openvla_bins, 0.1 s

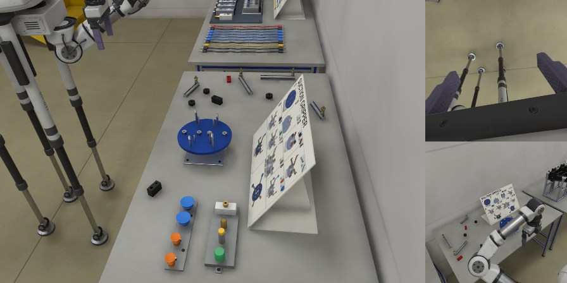R -370 -355 1202, 5 77 63, -2 63 -77, 110. Base. Camera 820, -5 -77 -63

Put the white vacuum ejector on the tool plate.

128 128 128 128 128 128 255 145 116 128
